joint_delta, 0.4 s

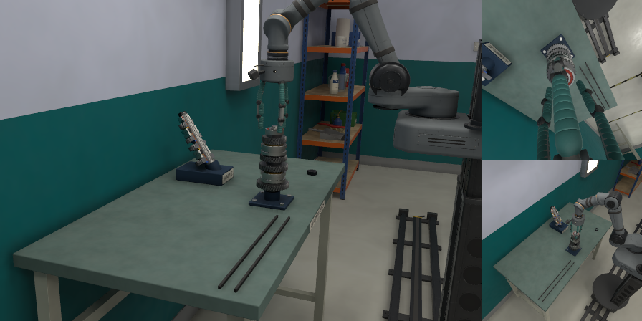R joints -35 27 17 112 -16 59 75, 510 134 250, 1 -1 -100, -99 -14 0, 70. Torso joints 804. Base. Camera 116 1547 516, 32 -91 -25, -94 -34 2

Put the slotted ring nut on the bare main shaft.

R530492456487480566434488 B500500500
